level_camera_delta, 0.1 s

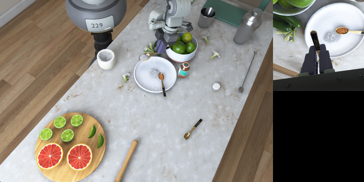R 112 721 599, -20 98 -7, 35 0 -94, 11. Camera 839, 1 88 47, 100 -1 0

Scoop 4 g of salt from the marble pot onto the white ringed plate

R526491489511500472489
